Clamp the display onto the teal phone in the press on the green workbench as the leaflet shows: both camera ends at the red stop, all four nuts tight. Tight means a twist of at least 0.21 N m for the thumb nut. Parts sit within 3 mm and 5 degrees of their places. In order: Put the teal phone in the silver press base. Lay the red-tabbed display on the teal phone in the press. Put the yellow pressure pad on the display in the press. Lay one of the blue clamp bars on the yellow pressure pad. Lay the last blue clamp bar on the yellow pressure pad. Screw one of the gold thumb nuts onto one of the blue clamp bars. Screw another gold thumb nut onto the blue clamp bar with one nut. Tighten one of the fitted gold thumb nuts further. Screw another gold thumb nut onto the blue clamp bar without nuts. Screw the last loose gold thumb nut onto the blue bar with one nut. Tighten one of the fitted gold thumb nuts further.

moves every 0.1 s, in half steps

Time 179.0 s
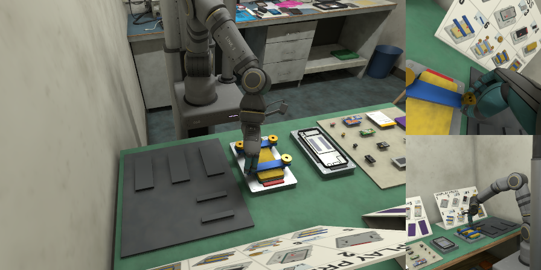C541 R529624355500600500476500403019t511522604i518555605m503554605e497543442

R498498501500522500500t504522493i499485495
R498498501500522500500t505525491i499483494m501491496
R497498500500522500500t506527490i499482494m501490496
R497498500500522500500t507528489i499481493m501489496
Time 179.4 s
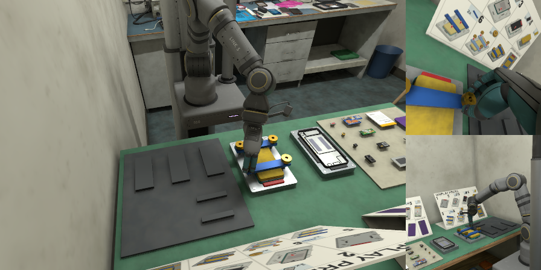C541 R529624355500600500466500406019t510523604i518554605m503554605e498544441

R498498501500522500500
R498498501500522500500
R498500501500522500500
R498500501500518500500t510528489m500489495
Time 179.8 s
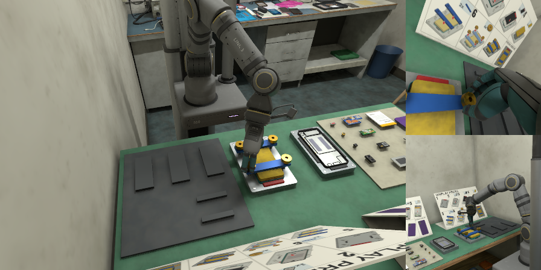C541 R529624355500600500455500410018t508523604i520553605m504554605e499544440

R498500501500514500500
R498498501500510500500
R498498501500510500500t512528489m500488495
R498498501500510500500
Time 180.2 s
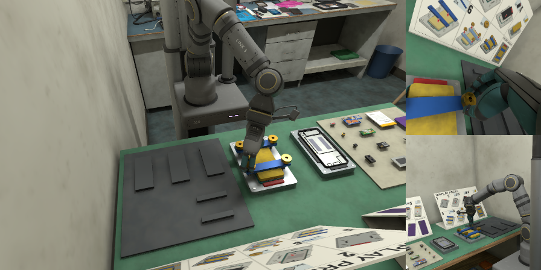C541 R529624355500600500449500414018t507523604i520553605m504555605e500545439

Rt514529488
R498500501502508499500
R498500501502508499500
R500500500500510500500
